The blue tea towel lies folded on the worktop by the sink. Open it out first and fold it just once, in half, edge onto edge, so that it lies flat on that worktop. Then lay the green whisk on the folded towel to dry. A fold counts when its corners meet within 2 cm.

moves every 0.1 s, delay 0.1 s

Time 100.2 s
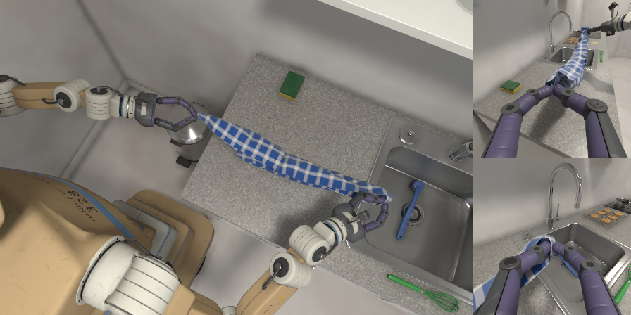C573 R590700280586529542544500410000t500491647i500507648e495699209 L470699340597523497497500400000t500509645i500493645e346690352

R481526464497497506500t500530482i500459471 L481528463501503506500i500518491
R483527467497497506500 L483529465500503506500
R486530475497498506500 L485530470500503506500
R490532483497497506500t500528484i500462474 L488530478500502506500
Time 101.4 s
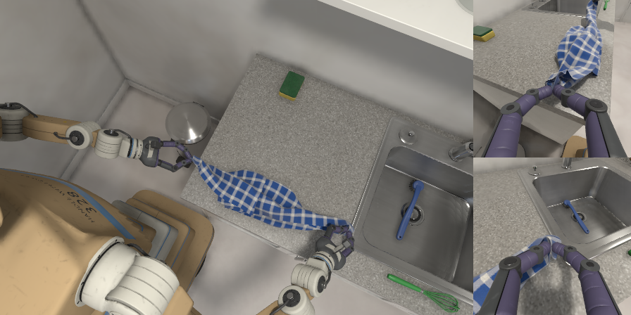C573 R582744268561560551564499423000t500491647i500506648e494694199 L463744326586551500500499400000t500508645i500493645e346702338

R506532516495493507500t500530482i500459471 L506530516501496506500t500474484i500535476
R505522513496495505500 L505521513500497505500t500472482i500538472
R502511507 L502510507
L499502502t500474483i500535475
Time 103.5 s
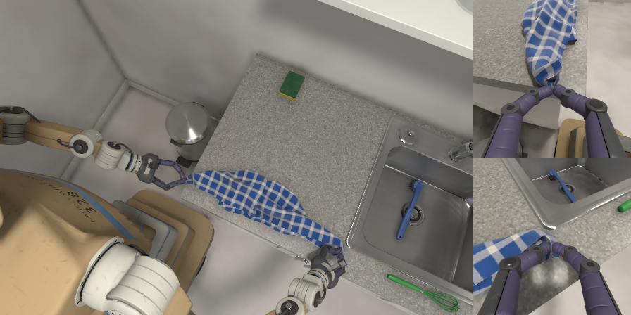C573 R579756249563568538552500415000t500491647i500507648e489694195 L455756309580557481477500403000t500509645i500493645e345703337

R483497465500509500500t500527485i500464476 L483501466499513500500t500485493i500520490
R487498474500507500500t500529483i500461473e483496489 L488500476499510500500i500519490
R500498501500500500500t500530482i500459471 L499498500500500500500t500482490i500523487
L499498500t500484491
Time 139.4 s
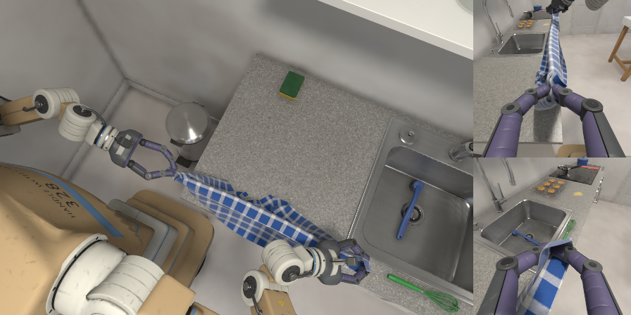C573 R574693247588548498498500400000t500491645i500504644e522637201 L459693302584540464460500408000t500506647i500490647e348685333

R502487501500496495500e509477509 L501485507498498496500e501500499
R502485502500494494500e490508485 L502483509498497495500
R498489506501494494500e467551468 L502484508498497495500
R497489508502495493500t500511495i500486493e467550474 L502482507498497494500
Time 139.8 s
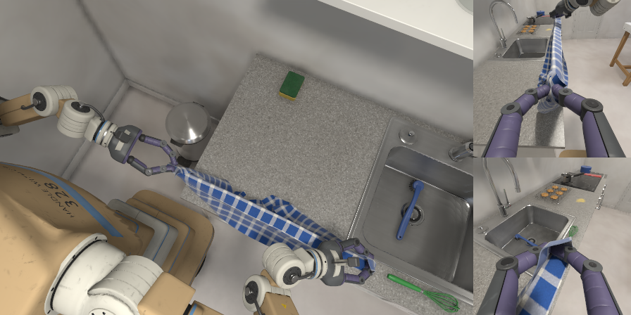C573 R575690248590543502503500400000t500491645i500504644e522634201 L460689305587536465463500407000t500506647i500490647e348684332

R498489510501494493500t500515493i500481490e483524489 L502482508498497494500
R502483511501492491500i500482490e491502490 L504476513497496493500
R504478511502490488500i500481490e490498486 L504471517496495491500
R505472512502489487500t500512494i500484492e488498485 L505466517497495491500
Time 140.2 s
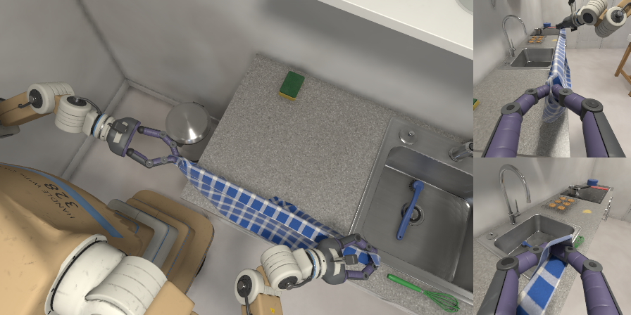C573 R576685252594534510511500401000t500492645i500505644e513647193 L462681309591527468467500406000t500506647i500490647e348685333

R505470512502490488500t500515492i500481489e487499486 L505466515498496494500
R506469513502492491500t500518491i500477487e489502490 L506466514499496496500
R507466515501495493500t500520489i500474484e492505495 L507464515499496496500
R506465516501497495500t500522487i500471481e495508499 L506466515499496496500
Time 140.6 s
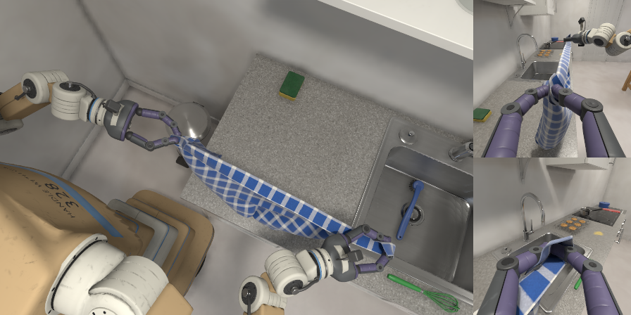C573 R580671258595517524525500403000t500492645i500505644e508648188 L466665317595517474474499404000t500506647i500490647e352682336

R505462516501497496500t500523486i500470479e496508501 L505463516499496495500
R504461515501497497500i500470480e498507502 L504464515499496496500
R504458515502497496500e501505504 L504463513500496496500
R505457516502497496500e505502507 L504464512500496496500
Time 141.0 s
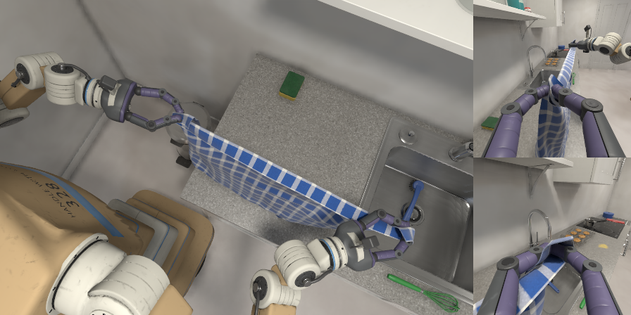C573 R583658264595513527527500404000t500492645i500504644e507650188 L468653323597512478478499402000t500506647i500490647e356678340

R506456517501497496500e509499508 L504463513499496496500
R507455517501498497500 L503464513499496496500
R508453517501498497500 L503464513499496496500
R506460513501498497500 L501470510499496497500
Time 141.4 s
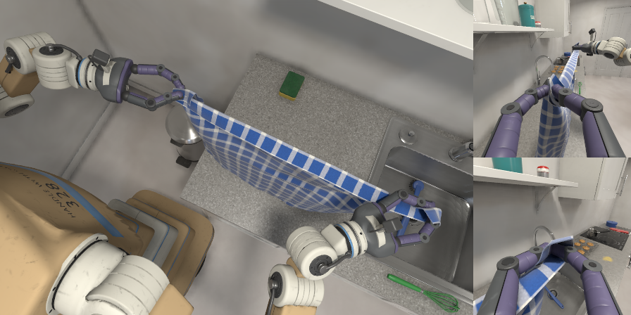C573 R587638272595507530530500405000t500492645i500504644e512648193 L471636329599506484484499401000t500506647i500490647e363670345

R503469509501498498500e509500512 L500476507499497497500
R499482504500498499500t500521488i500472482 L499485503
R498492501
Rt500517491i500477487
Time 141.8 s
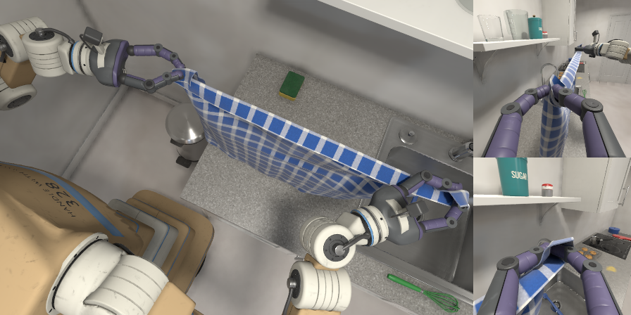C573 R589628276595504532532500405000t500492645i500504644e514649196 L472628332599502487487499401000t500506647i500490647e365666347

Rt500511495i500485493
Rt500510496i500488495
hold
Ri500487494
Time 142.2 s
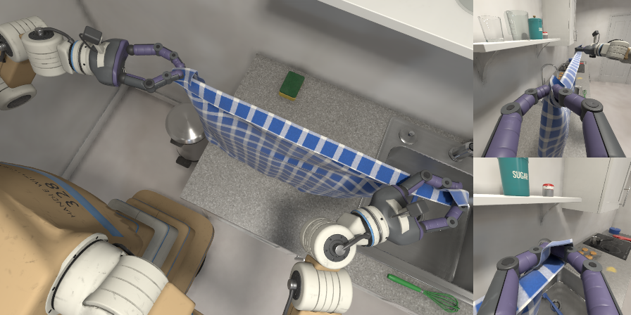C573 R589628276594504532533500405000t500492645i500505644e514649196 L472628332599502487487499401000t500506647i500490647e365667346

hold
hold
hold
hold
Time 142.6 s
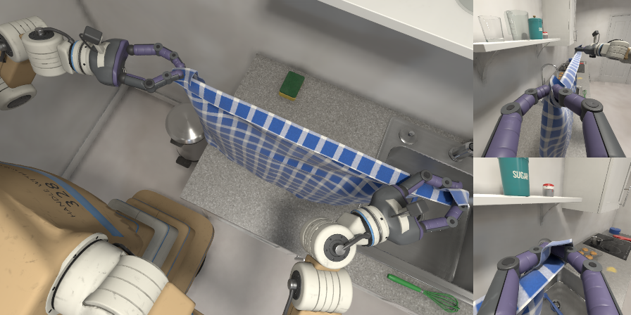C573 R589628276594504533533500405000t500492645i500505644e514649196 L472628332599502487487499401000t500506647i500490647e365667346

hold
hold
hold
hold
